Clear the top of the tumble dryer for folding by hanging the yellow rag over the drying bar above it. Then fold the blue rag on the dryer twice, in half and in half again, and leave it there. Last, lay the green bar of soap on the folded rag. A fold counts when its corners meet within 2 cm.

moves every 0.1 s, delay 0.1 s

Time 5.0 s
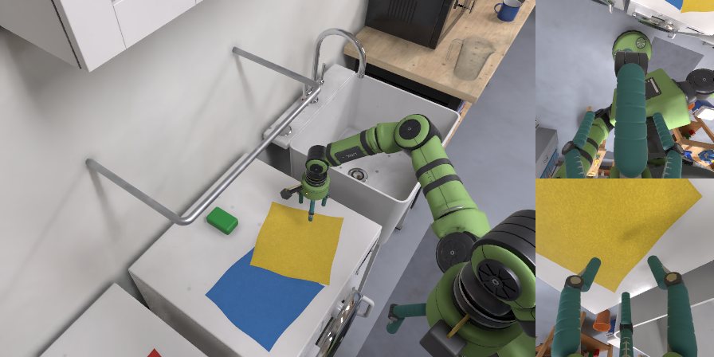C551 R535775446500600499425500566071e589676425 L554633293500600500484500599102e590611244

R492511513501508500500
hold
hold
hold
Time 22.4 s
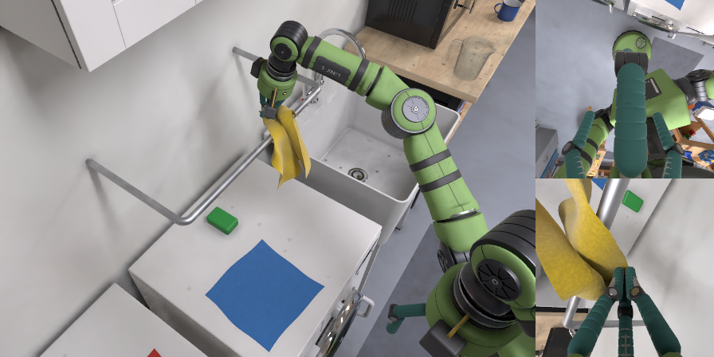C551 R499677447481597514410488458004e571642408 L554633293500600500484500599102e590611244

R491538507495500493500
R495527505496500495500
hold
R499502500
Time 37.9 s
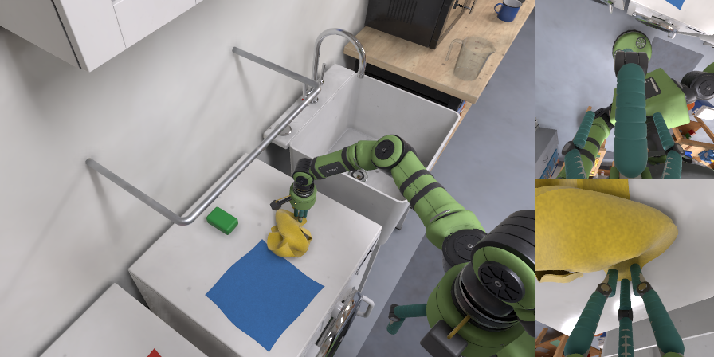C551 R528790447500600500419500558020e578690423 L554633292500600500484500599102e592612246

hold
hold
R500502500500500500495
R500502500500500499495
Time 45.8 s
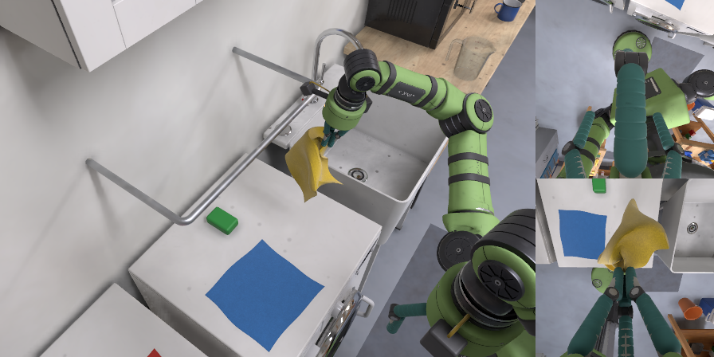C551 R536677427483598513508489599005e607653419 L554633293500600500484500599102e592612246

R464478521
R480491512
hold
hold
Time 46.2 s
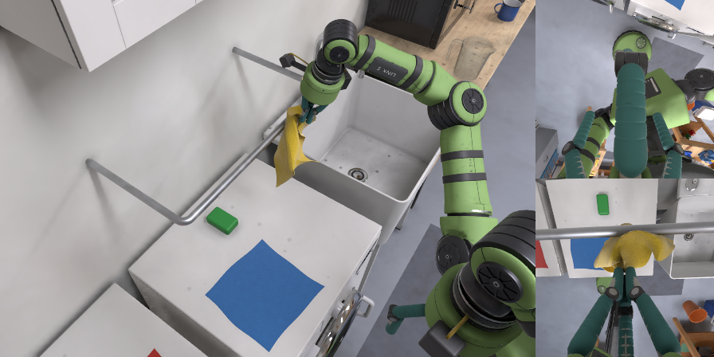C551 R523667434480597515512487598005e597642414 L553633293500600500484500599102e592612246

R502499500
hold
hold
hold
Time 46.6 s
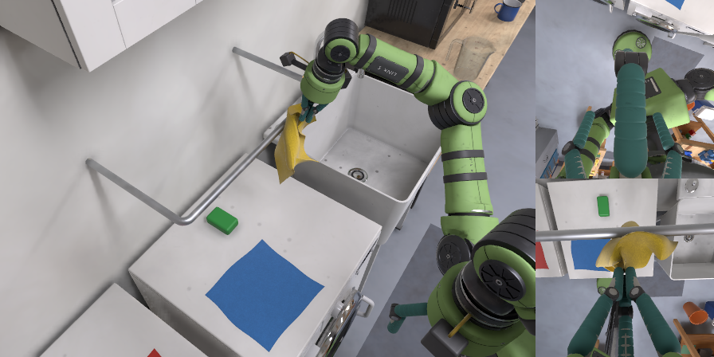C551 R524666434479597515512487598005e597642414 L554633293500600500484500599102e592612246

R499500500
hold
hold
hold
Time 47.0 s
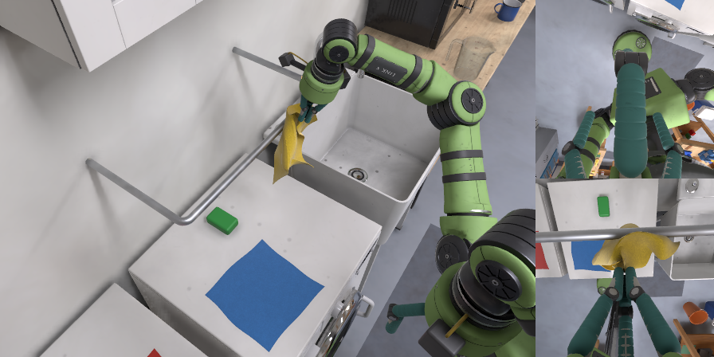C551 R523667434479597515512487598005e597642414 L554633293500600500484500599102e592612246

hold
hold
hold
hold
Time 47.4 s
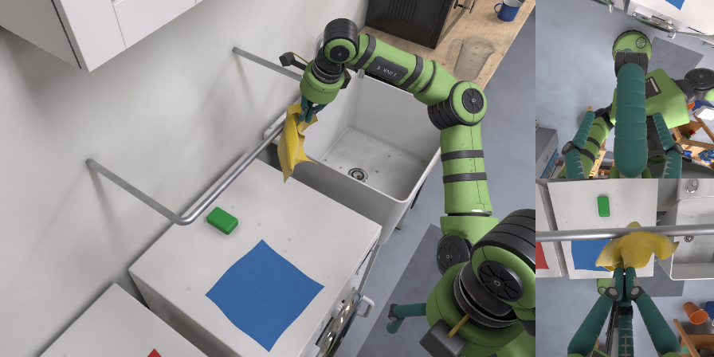C551 R523666434479597515512487598005e597642414 L554633293500600500484500599102e592612246

hold
hold
hold
hold
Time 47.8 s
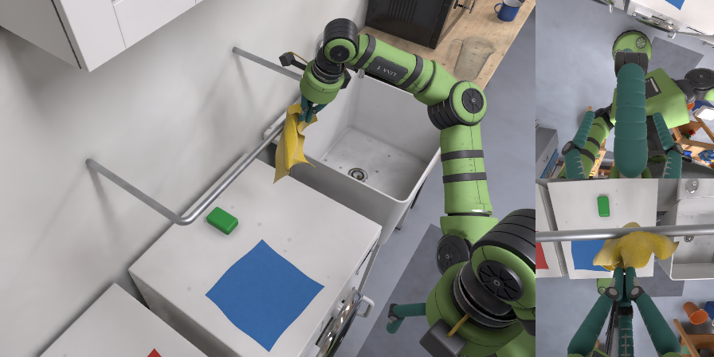C551 R523666434479597515512487598005e597642414 L554633293500600500484500599102e592612246

hold
hold
hold
hold
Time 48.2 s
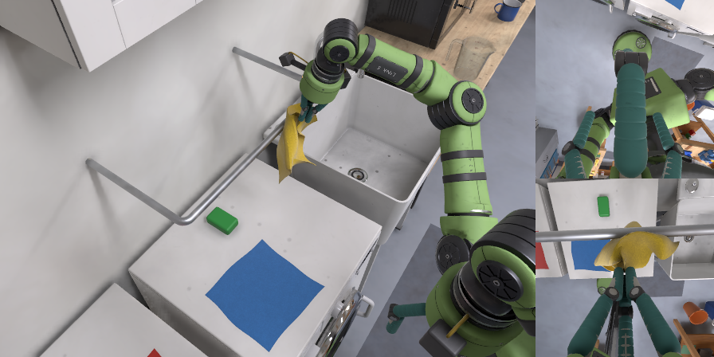C551 R523666434479597515512487598005e597642414 L554633293500600500484500599102e592612246

hold
hold
hold
hold
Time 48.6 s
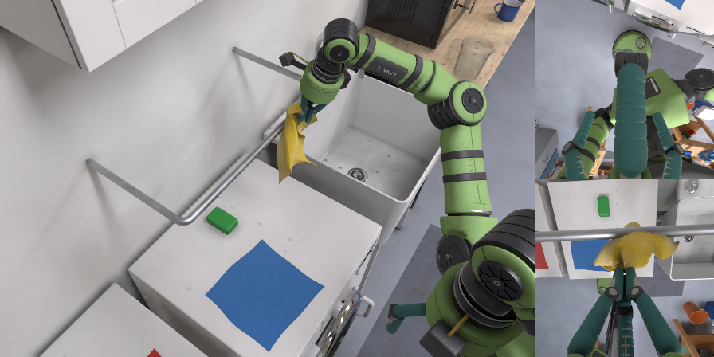C551 R523666434479597515512487598005e597642414 L554633293500600500484500599102e592612246

hold
hold
hold
hold
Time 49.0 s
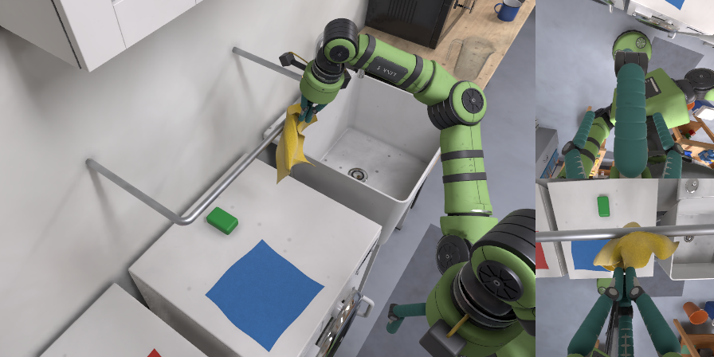C551 R523666434479597515512487598005e597642414 L554633293500600500484500599102e592612246

hold
hold
hold
hold
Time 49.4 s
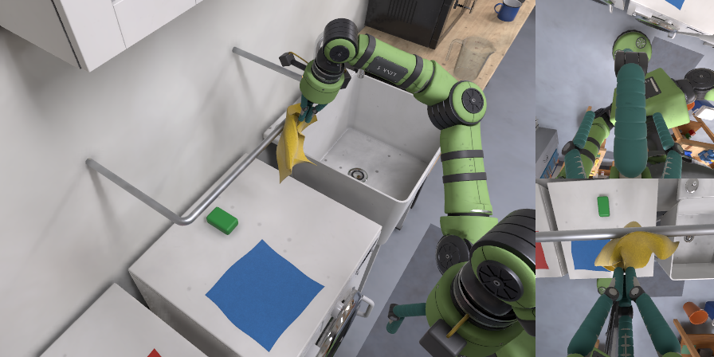C551 R523666434479597515512487598005e597642414 L554633293500600500484500599102e592612246

hold
hold
hold
R485500511501500501500
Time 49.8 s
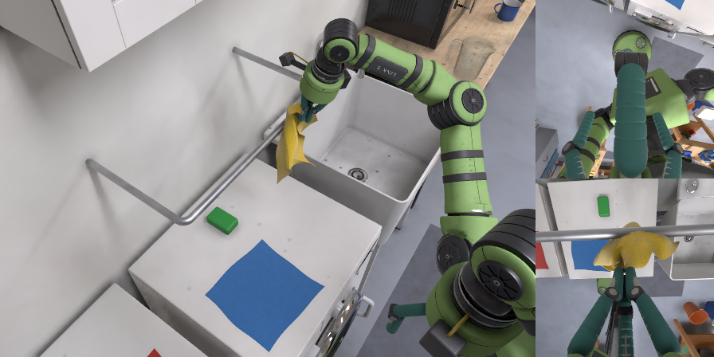C551 R523666434479597515512487598005e597642414 L554633293500600500484500599102e592612246

R469501522502500502500
R456504531503500503500
R453507533503500503500
R456512532503500504500
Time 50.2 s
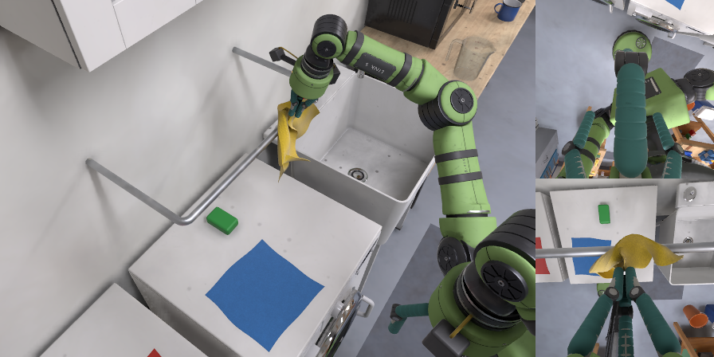C551 R515666439477596516512486598005e589641412 L554633293500600500484500599102e592612246

R460516530503500504500
R464521527503500504500
R467525525503500504500
R472531521501500502500
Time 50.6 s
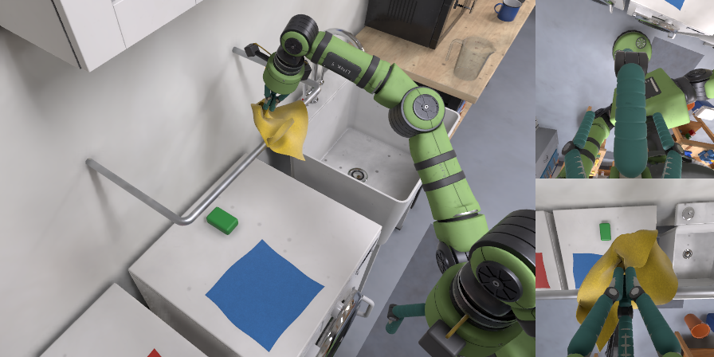C551 R501672450474595519512484598005e574642409 L554633293500600500484500599102e592612246

R478536516500500500500
R485539511498500498500
R490539508498500497500
R494539506498500497500
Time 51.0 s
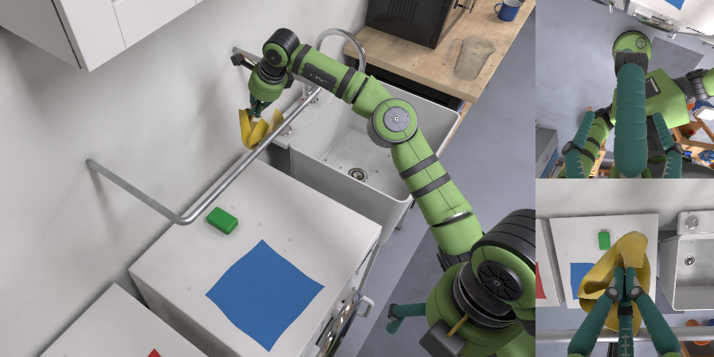C551 R492683456474595519512484598005e563649407 L554633293500600500484500599102e592612246

R495537505498500497500
R496527503
R498513502499500499500
R499503500
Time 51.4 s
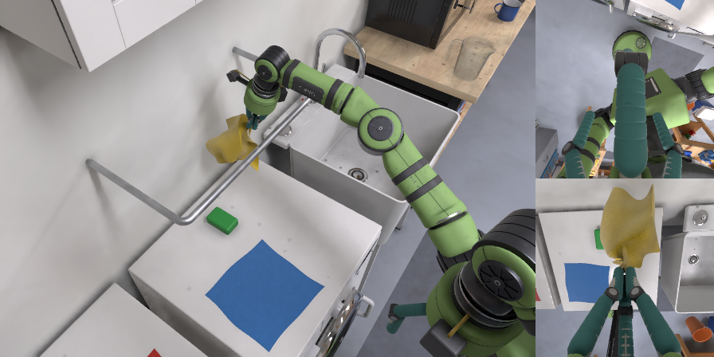C551 R490696458478596517511486598005e559655408 L554633293500600500484500599102e592612246

hold
hold
R500499500
hold
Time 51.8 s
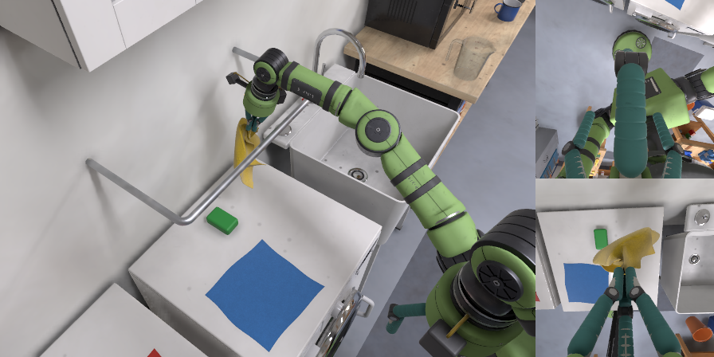C551 R490697458478596516511486598005e558655408 L554633293500600500484500599102e592612246

hold
hold
hold
hold
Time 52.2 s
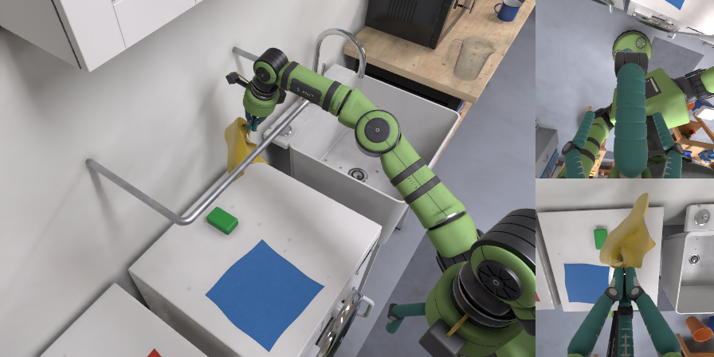C551 R490697458478596516511486598005e558655408 L554633293500600500484500599102e592612246

hold
hold
hold
hold
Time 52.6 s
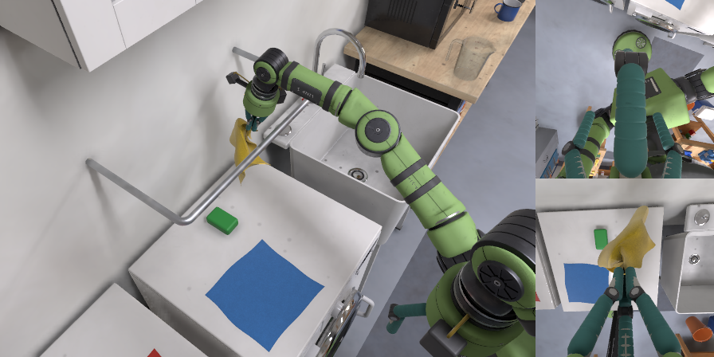C551 R490697458478596516511486598005e558655408 L554633293500600500484500599102e592612246

hold
hold
hold
hold
